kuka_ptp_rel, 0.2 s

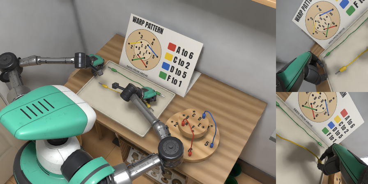R joints 106 24 -92 105 -126 84 -110, 545 7 69, 2 -16 -99, 98 18 -1, 1, tips 16 35 124, 16 58 125, 7 45 63, -10 43 56, -22 42 51. L joints 118 80 -99 129 58 -81 59, 493 319 97, -3 17 -98, -98 -20 0, 12, tips 16 -28 125, 15 -66 126, 6 -43 74, -10 -40 66, -22 -39 59. Torso joints 156. Base. Camera -52 -639 1356, 38 45 -80, 72 -69 -5

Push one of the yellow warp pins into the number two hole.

R: PTP_REL {A1 -1.76, A2 3.94, A3 2.08, A4 2.19, A5 0.99, A6 -4.43, A7 1.00}
R: GRIP(0.0)
L: PTP_REL {A1 -0.02, A2 0.09, A3 -0.04, A4 0.13, A5 -0.06, A6 0.01, A7 0.05}
L: GRIP(11.4)
